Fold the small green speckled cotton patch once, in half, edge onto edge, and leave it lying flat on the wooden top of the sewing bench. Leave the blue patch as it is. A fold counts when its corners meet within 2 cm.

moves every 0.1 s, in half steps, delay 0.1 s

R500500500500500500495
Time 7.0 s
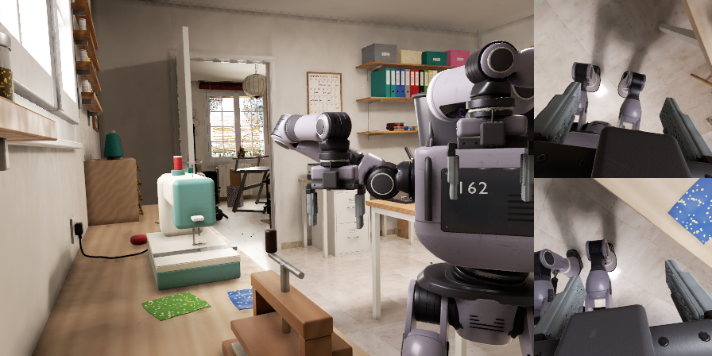C505 R538544460500600500409500541094e518490529 L592525407500600500409500541094e663483405

R487502501500508500500
R466504503500522500486
R436506506500542500500
R409510507500560500489
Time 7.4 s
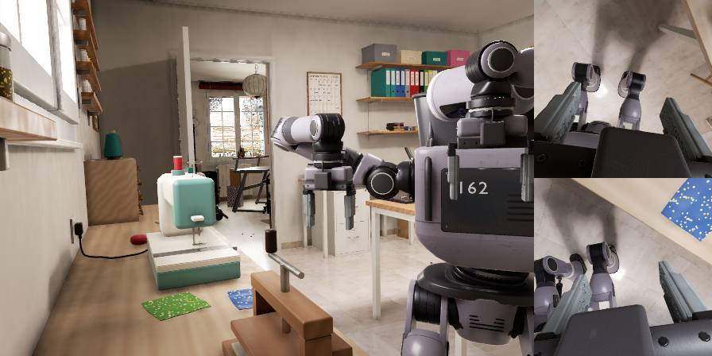C505 R533545460500600500414500552080e517491531 L592525407500600500409500541094e663483405

R395514507502570501500
R390518508501572502490
R390520510501574502500
R388522509499576502490
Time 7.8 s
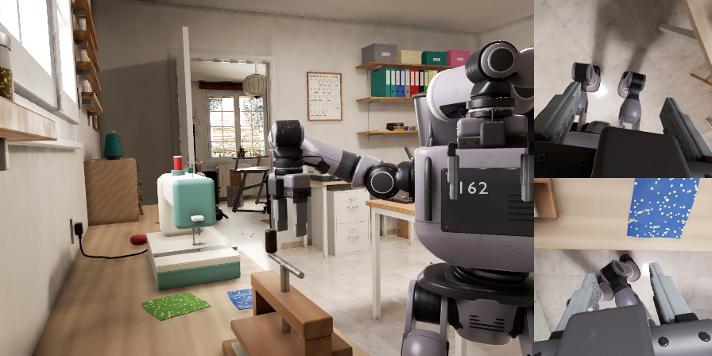C505 R510548462500600500452500588059e515497534 L592525407500600500409500541094e663483404

R388526509501576502500
R390530510502574501490
R392534508499574502500
R392538508499576502497
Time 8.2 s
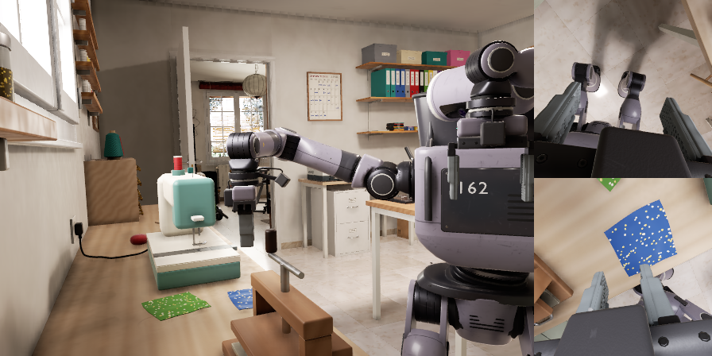C505 R485554464501600500507500600039e514498531 L592525407500600500409500541094e663483404

R394546509501576502500
R400554509501574502500
R414560506499570502500
R429560504499562504500
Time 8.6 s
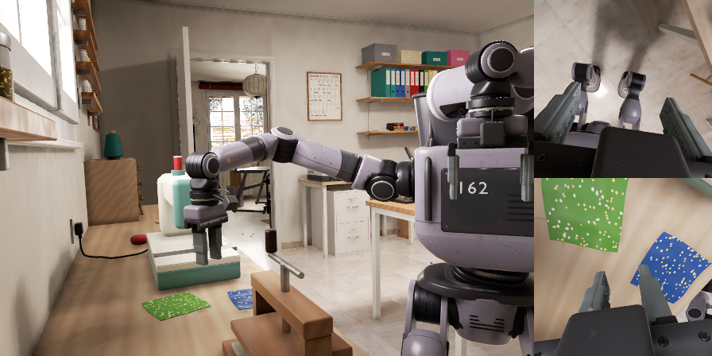C505 R463565466501600501560499580036e511499520 L592525407500600500409500541094e663483405

R450550501499546504500
R471536500499532502500
R486522498499518502500
R494508498
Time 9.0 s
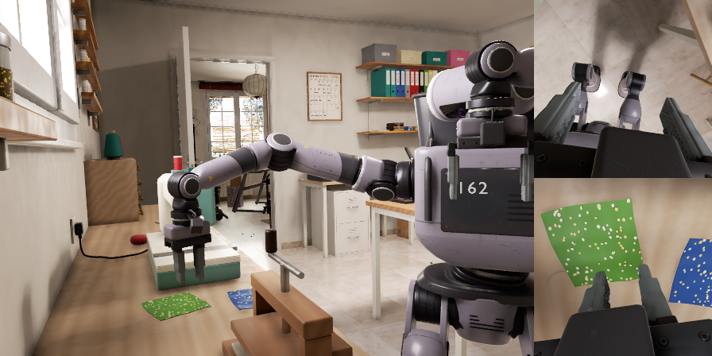C505 R454574466500600500582499557036e509504510 L592525407500600500409500541094e663483405

hold
R501500498500500500500
hold
hold
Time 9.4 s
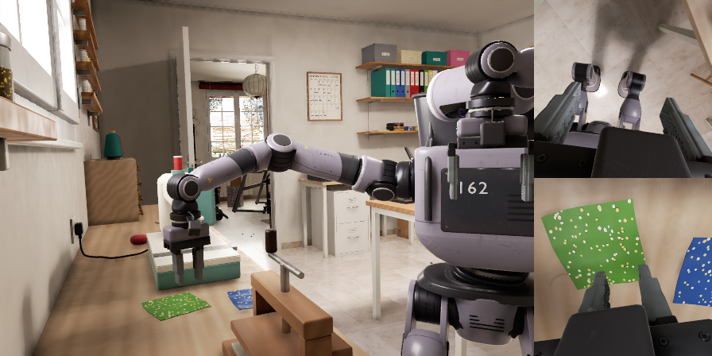C505 R454575466500600500583500556036e509504510 L592525407500600500409500541094e663483405

R495516509
R490540522
R487552525501500498500
R490548520
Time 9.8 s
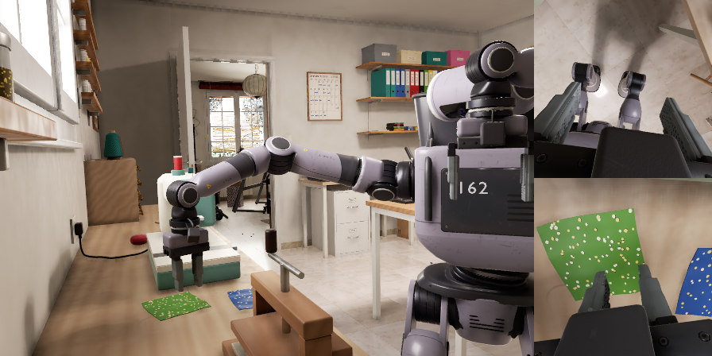C505 R452581469500600500583500556036e508506510 L592526407500600500409500541094e663483405

R495540511
R498534506
R499526502
R502520501
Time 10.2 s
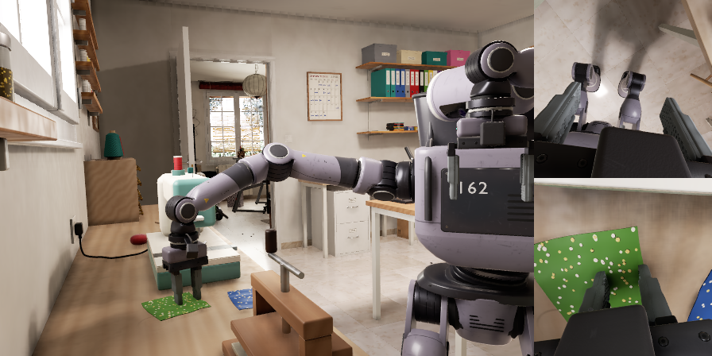C505 R451588471500600500583500556036e507510509 L592525407500600500409500541094e663483405

hold
R501514502
R501512502
hold
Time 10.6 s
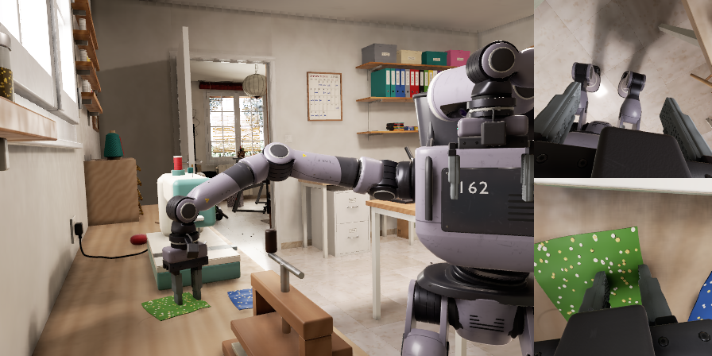C505 R451588471500600500583500556036e507510509 L592525407500600500409500541094e663483404

hold
R502512501
R502512501502500501500
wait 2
R500510500501500498490
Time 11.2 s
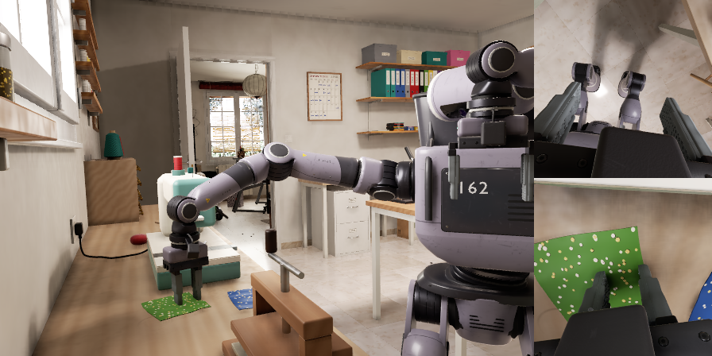C505 R451588471499600500583501556036e507510510 L592525407500600500409500541094e663483404

R500510500501500498490
R498510499501500498490
hold
R498510499502500499490
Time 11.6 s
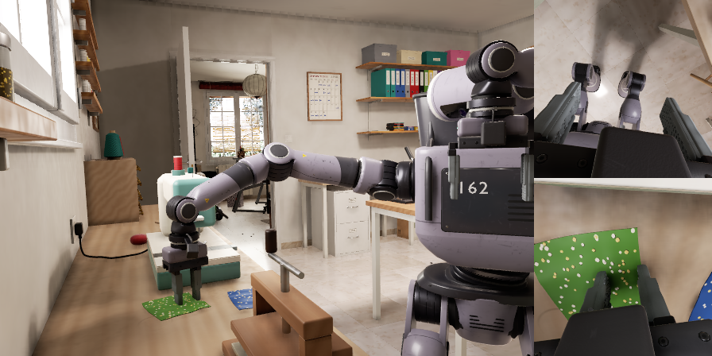C505 R451588471500600500583500556034e507511509 L592525407500600500409500541094e663483405

R498510499502500501490
R499510502500500500492
R501510502501500498492
R503510505502500499495
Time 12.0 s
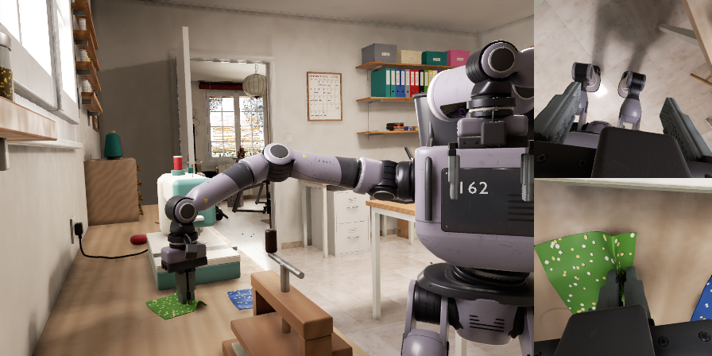C505 R450588470500600500583500556009e507511508 L592525407500600500409500541094e663483405

R503508505
R500500506500500500500
R501484504
R508460500
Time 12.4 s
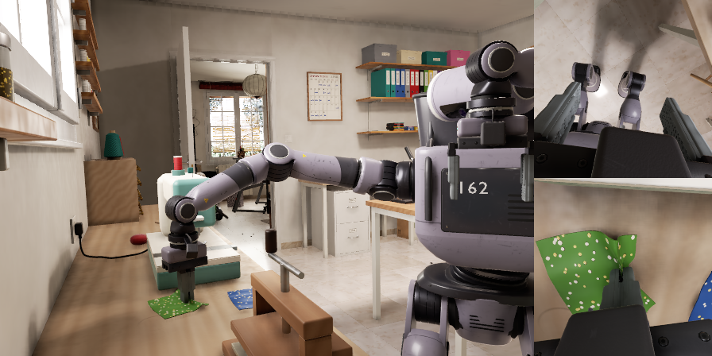C505 R451588471500600500583500556003e507510509 L592526407500600500409500541094e663483405

R517440498
R521430497
R523432498
R521444499
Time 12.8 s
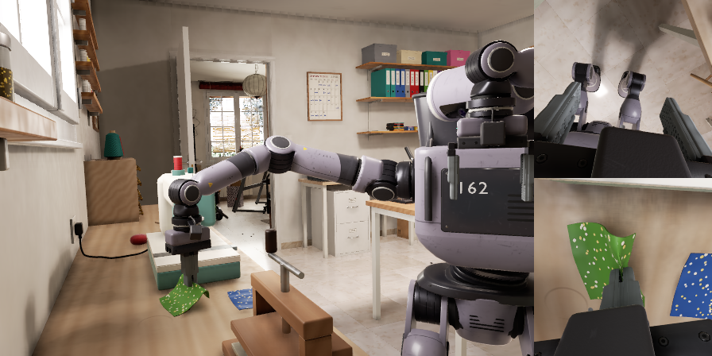C505 R454576471500600500583500556003e509504514 L592525407500600500409500541094e663483405

R516460500
R508480500
hold
hold
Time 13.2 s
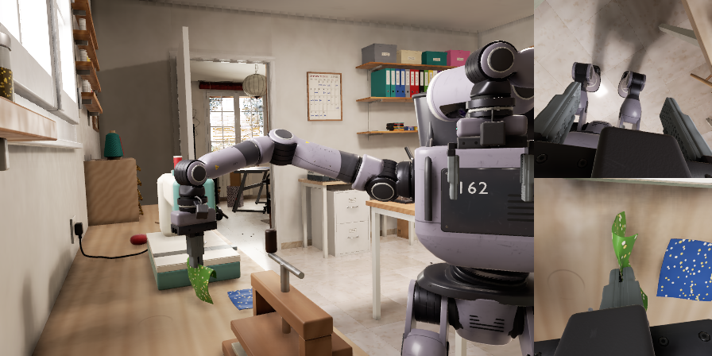C505 R457567471500600500583500556003e511500518 L592525407500600500409500541094e663483405

hold
hold
hold
hold
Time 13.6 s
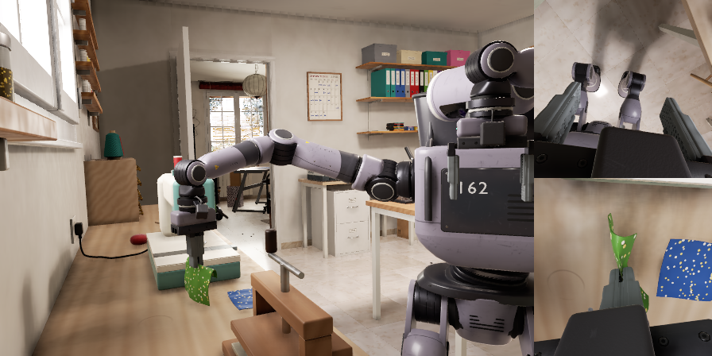C505 R457567471500600500583500556003e511500518 L592525407500600500409500541094e663483405

hold
hold
hold
hold
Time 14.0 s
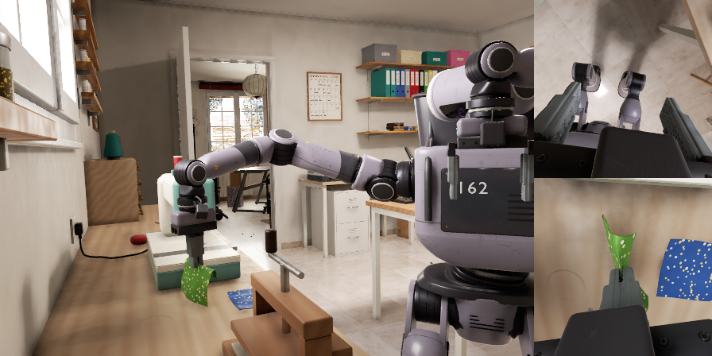C505 R457567471500600500583500556003e511500518 L592525407500600500409500541094e663483405

hold
hold
hold
R491514494
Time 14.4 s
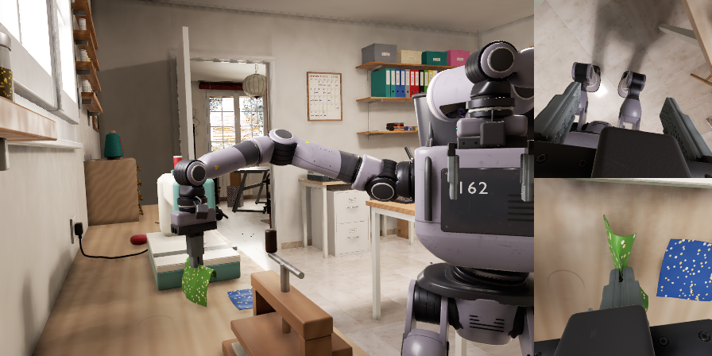C505 R457567471500600500583500556003e511500518 L592525407500600500409500541094e663483405

R481528487499500502500
R472534482497500505500
R466536479494500509500
R468538479493500512500
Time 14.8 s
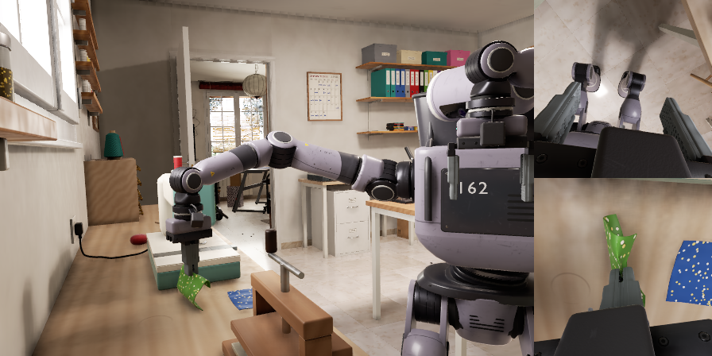C505 R453572468499600499583502556003e509503513 L592526407500600500409500541094e663483405

R472536482493500512500
R481530487493500511500
R486524490494500509500
R493512496
